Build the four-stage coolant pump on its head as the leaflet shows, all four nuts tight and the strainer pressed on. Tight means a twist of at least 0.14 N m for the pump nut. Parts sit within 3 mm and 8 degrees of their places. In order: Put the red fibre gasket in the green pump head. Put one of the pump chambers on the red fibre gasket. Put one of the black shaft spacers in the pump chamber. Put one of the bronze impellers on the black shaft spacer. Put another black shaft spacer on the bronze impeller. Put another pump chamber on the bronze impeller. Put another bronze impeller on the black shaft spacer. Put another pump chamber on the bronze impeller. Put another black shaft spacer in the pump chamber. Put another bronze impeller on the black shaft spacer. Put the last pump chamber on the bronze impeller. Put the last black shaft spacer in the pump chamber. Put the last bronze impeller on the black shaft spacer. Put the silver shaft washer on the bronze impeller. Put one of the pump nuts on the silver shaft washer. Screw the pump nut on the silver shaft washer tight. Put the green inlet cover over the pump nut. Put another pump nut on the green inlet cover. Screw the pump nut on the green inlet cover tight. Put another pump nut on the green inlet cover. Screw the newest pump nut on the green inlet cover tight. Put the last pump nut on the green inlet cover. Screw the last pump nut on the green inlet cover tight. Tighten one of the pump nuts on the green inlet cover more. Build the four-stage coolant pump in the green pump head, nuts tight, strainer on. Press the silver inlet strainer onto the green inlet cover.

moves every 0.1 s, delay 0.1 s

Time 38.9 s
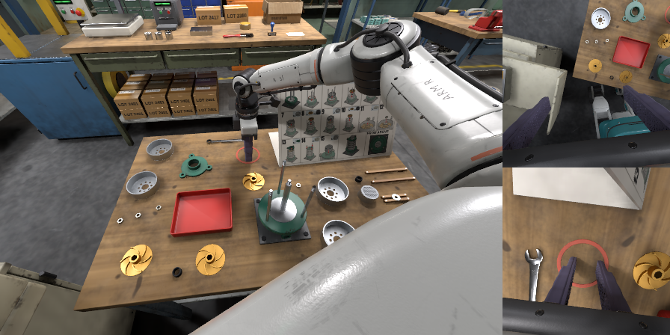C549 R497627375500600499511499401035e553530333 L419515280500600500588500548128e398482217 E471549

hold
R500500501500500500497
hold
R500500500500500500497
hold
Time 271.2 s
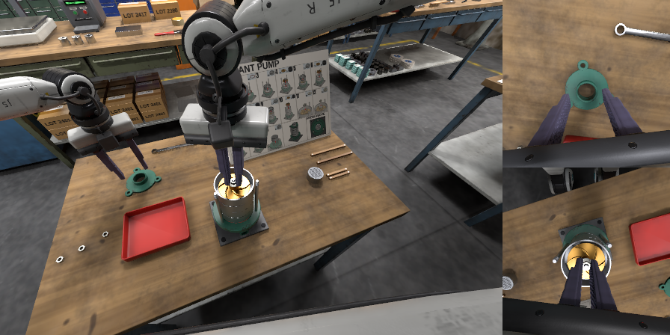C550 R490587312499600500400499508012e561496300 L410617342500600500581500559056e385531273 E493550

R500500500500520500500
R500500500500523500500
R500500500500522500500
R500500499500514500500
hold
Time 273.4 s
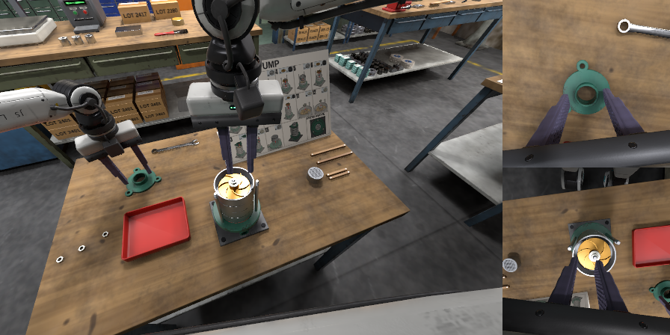C550 R496579314499600500403499478030e570497300 L410624341500600500581500559059e386535274 E493550

R518501511499464500500 L501508500
R518501511500464500503 L501505500
R519501511500464500500e517508501
R519500510500464499500
R519501510500465499500
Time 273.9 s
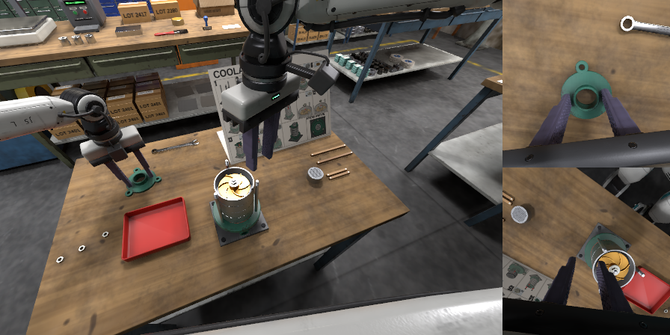C550 R505579320499600499434499425038e578502301 L411627341500600500581500559054e386536275 E493550

R519502511500464500505 L500501500
R518501510500464500500
R518501510500464500503
R518503509500464500500
R519506510500465500503
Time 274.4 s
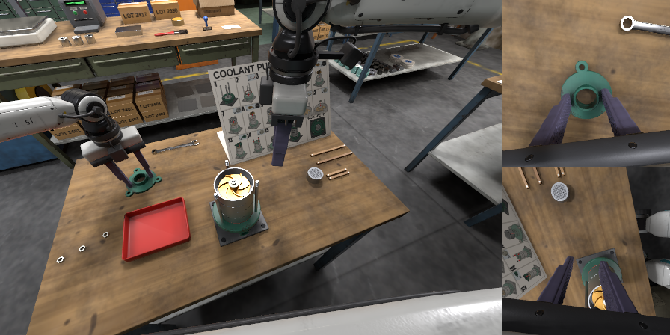C550 R516580325500600499497499400046e587509301 L411628341500600500581500559054e386536275 E493550

R521512511500466499500e514510497
R522517513501468500503
R522519512500469500500
R524519512500468499503
R524520512500468499500
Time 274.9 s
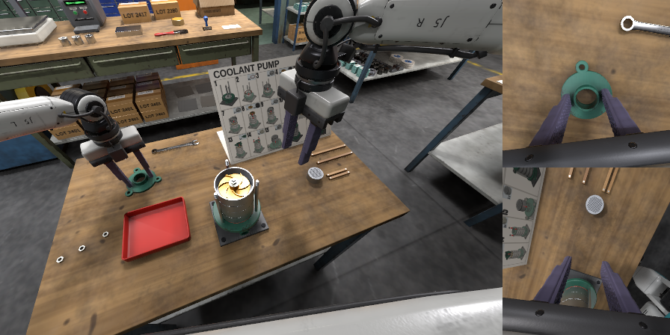C550 R529588332500600499562499422055e597518299 L411627341500600500581500559054e386536275 E493550

R524520511500469500503
R523520512500469500500e513510495
R522520513501468500503
R522520513501468500500
R521520513500469500500
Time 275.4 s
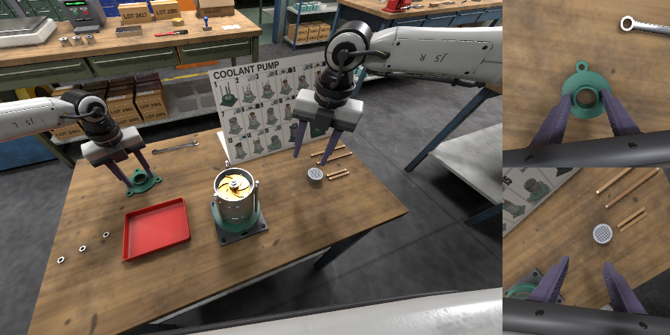C550 R542600339500600500596500472061e604525297 L411628341500600500581500559054e386536275 E493550

R520518512500472499500
R518516509500475499503
R514512507501481500500
R509509505501487500500
R504504503500493500500
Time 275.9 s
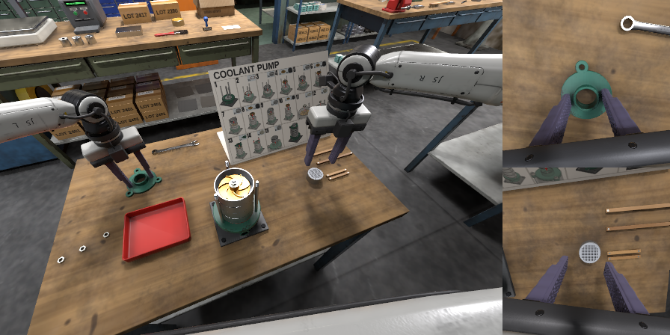C550 R551608344501600500599499515064e607530295 L411628341500600500581500559054e386536275 E493550

R501501501 L500500500
R500500500
hold
L500500500500500500485
hold
hold
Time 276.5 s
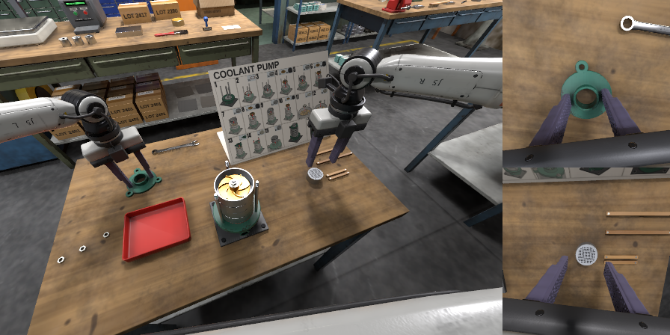C550 R552609345501600500598499521064e607530295 L411628341500600500581500559052e386536275 E493550

hold
hold
L500500500500500500494
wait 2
L500492499
L501483499
L501470500
L502462499
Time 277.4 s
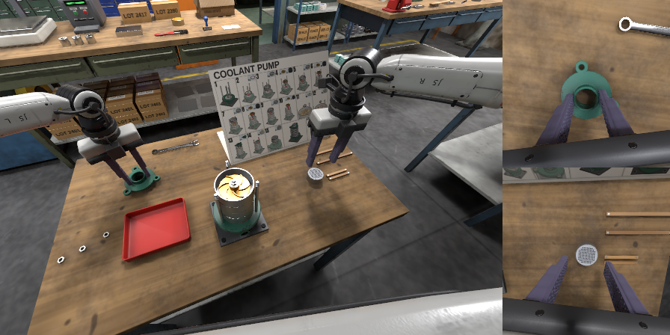C550 R552609345501600500598499521064e607530295 L411623341500600500581500559044e385535274 E493550

L506463498
L511468496500501500500
L518472494500503500500
L522474491500504500500
L526476489500504500500
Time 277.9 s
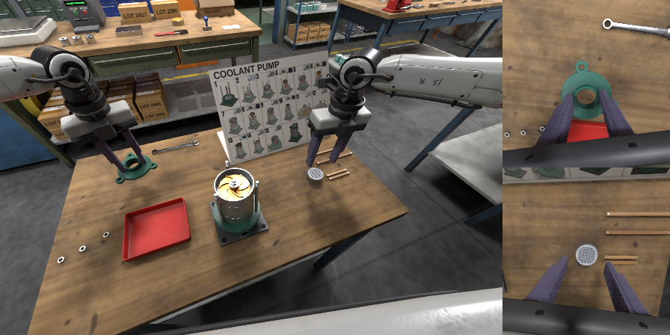C550 R552609345501600500598499521064e607530295 L418604338500600500583500556044e384526272 E493550

L529476489500503500500
L529477488500503500500e506486503
L529477488500504500500
L528477488500504500500
L528477489499504500500
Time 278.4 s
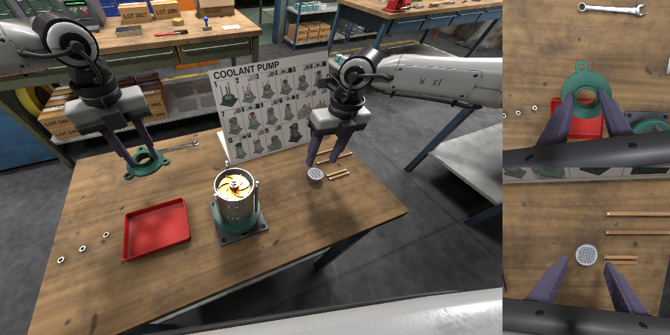C550 R552609345501600500598499521064e607530295 L433593332499600501586500550044e386520273 E493550

L529478490499504499500
L529478490500504499500
L529480489500503500500
L530482488500503500500e514486506
L532486488500503500500
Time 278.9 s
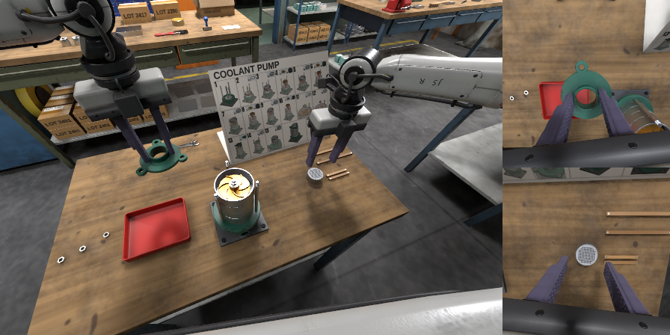C550 R552609345501600500598499521064e607530295 L450581326500600500590500544044e394513277 E493550

L532490488500503500500
L533495488500503499500
L534498487500503499500
L535500487500502500500
L535500487500502500500e522493510
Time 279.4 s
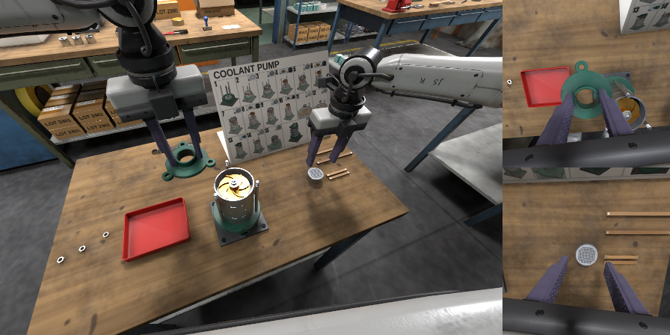C550 R552609345501600500598499521064e607530295 L467579319500600500592500539044e401510281 E493550

L534500487500502500500
L532500487500502500500
L530500489500502499500
L527499491500502499500
L521499493500502500500
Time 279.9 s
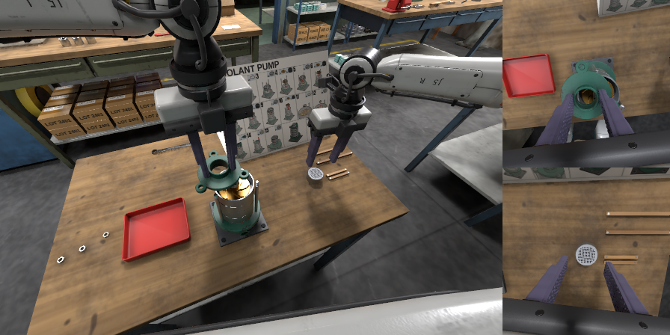C550 R552609345501600500598499521064e607530295 L485579313500600500593500536044e414507286 E493550

L514500494
L507500497
hold
hold
L500500501
L501501501
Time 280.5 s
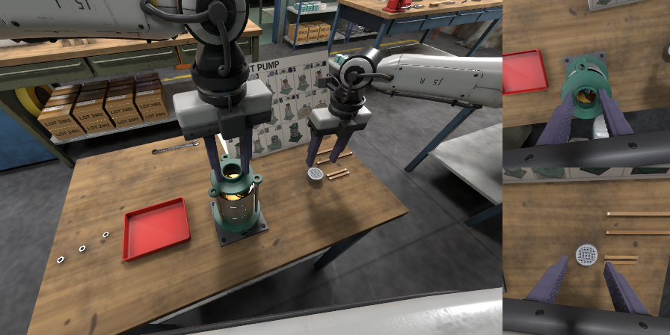C550 R552609345501600500598499521064e607530295 L490580311499600500594500535044e419507288 E493550

L501502501
L500502501
hold
L500499500
hold
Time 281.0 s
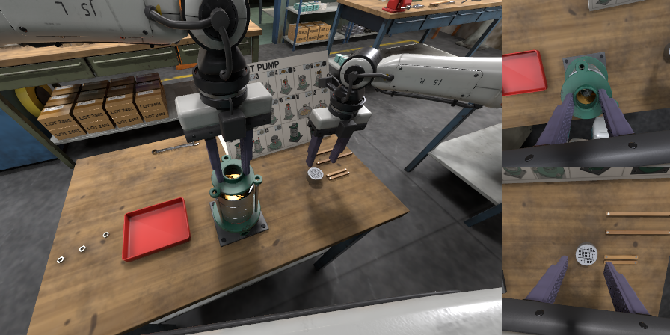C550 R552609345501600500598499521064e607530295 L490581311500600500594500535044e419508289 E493550

hold
L500500500
L500501500
L500502500
L500503500
L500504500
L500504499
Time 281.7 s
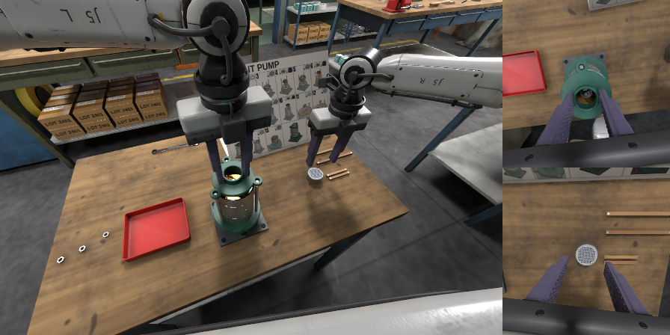C550 R552609345501600500598499521064e607530295 L490583311499600500594500535044e419509289 E493550

L500504499
L500504499e500499499
L500504500
L499503500
L499502500
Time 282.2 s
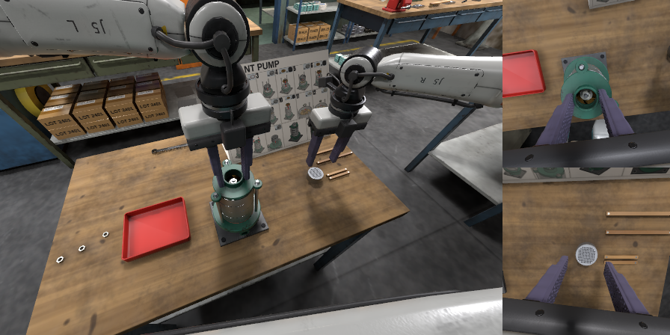C550 R552609345501600500598499521064e607530295 L490585311500600500594500535044e419509289 E493550

L500501500
hold
hold
L500500499
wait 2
L500502500500500500514
L500502500500500500512
hold
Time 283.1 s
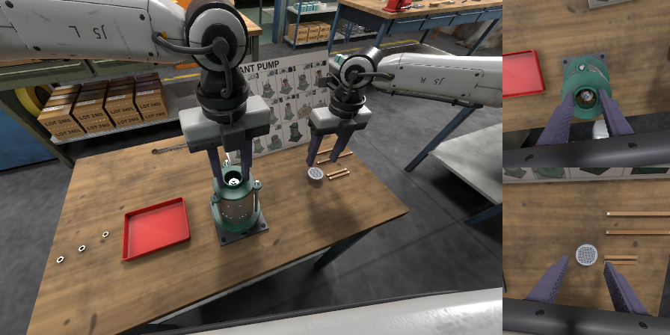C550 R552609345501600500598499521064e607530295 L490586311500600500594500535050e419510289 E493550

hold
hold
hold
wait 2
L500491499
L499483499500500500503
